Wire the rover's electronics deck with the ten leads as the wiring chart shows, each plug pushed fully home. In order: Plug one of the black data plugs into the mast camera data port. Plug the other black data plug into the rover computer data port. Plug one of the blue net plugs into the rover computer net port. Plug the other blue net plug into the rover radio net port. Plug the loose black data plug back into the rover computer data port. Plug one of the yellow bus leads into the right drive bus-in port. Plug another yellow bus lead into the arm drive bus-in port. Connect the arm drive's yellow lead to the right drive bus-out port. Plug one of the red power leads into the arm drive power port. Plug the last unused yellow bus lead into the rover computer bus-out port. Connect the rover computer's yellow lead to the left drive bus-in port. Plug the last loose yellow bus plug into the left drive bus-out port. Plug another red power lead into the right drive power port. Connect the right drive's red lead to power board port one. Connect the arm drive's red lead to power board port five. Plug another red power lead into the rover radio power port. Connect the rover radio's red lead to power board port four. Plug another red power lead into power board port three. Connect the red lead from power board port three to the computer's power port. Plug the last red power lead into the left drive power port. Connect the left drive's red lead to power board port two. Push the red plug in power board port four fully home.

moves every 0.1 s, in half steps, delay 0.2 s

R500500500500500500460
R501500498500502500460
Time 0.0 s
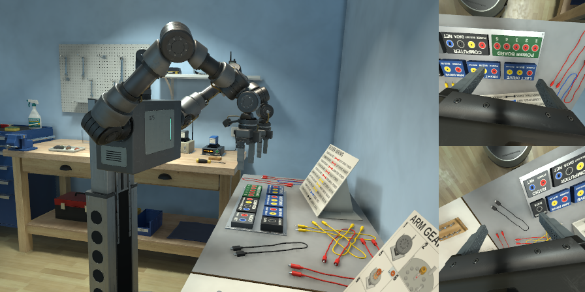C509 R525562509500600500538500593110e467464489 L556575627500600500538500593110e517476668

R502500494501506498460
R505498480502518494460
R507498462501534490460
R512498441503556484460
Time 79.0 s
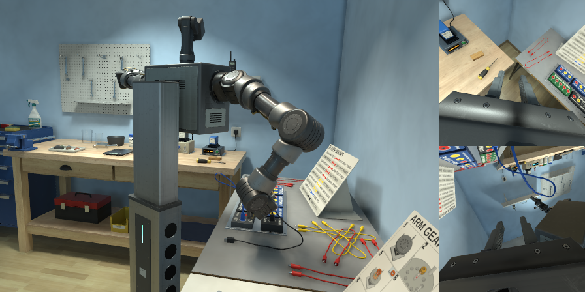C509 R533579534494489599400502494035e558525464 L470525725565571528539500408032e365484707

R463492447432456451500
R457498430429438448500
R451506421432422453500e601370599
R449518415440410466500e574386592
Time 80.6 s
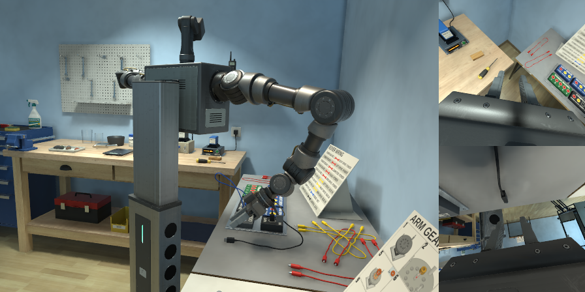C509 R514612500425566505493500400035e583509478 L470525725565571528539500408032e365484707

hold
R500502500500500500492
R499512502500498500500
R500524506501496498500
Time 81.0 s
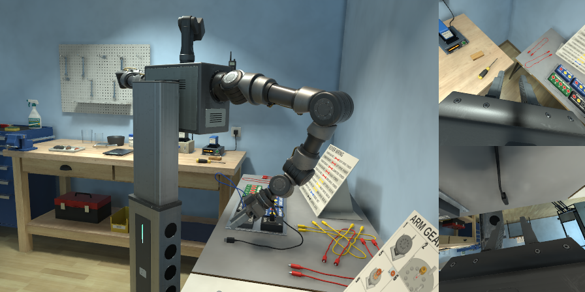C509 R514613500426567505493500400035e583509478 L470525725565571528539500408032e365484707

R501540509501496498500
R502550505498496499500
R501554503
R501550503500498500500
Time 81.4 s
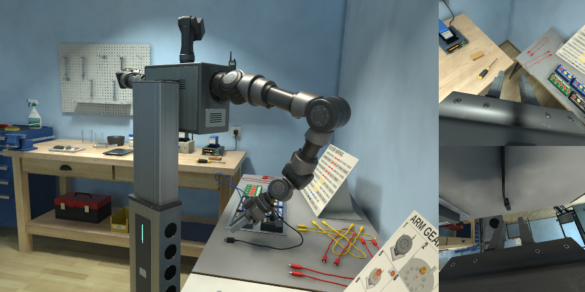C509 R514619502426567504495500400027e579516476 L470526725565571528539500408032e365484707

R501538503
R500524500
R500512500
hold
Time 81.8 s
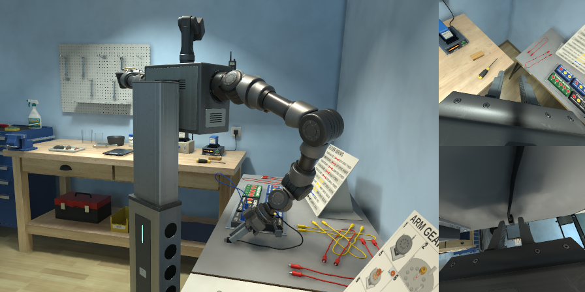C509 R514627502426567503496500400027e575524475 L470525725565571528539500408032e365484707

hold
hold
R498500499500500500473
hold
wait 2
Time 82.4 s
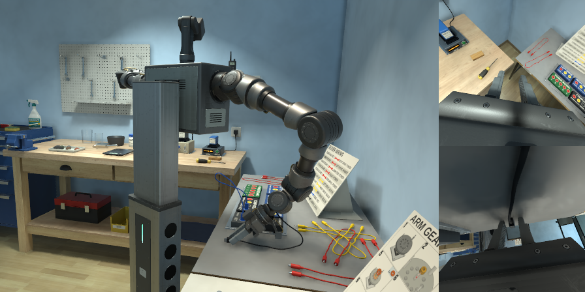C509 R514628502426567503496500400027e575524475 L470525725565571528539500408032e365484707

hold
hold
R500496500
R499488502
R499472502
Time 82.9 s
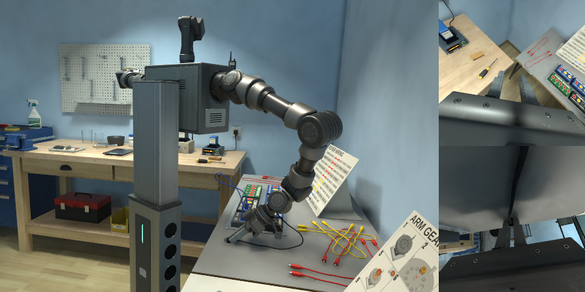C509 R514628502426567503496500400009e575525475 L470525725565571528539500408032e365484707

R499454502
R501440498499502497500
R501432496496506492500
R500426494492516480500
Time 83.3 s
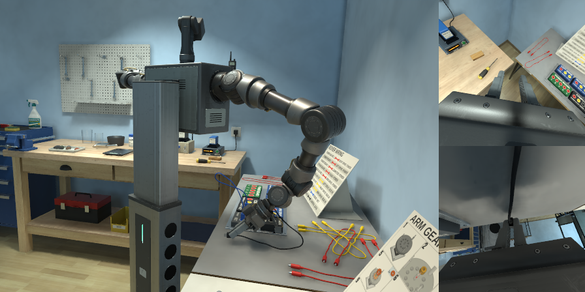C509 R514622502426567503496500400009e577520475 L470525725565571528539500408032e365484707

R496412492488528468500
R498428493484544454500
R508476494482558443500
R514530490486558444500
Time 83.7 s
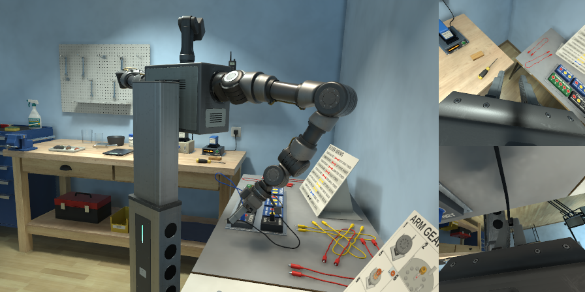C509 R513607501437578507484495401009e586503480 L470525724565571528539500408032e365484707

R509560486491546454500
R505560487495530471500e441558452
R502540494497516484500
R504518501
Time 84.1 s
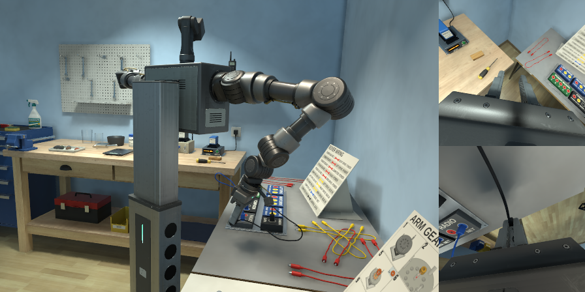C509 R515611500469594515451498413009e583502477 L470525725565571528539500408032e365484707

R501504503499502497500
hold
hold
R499502497
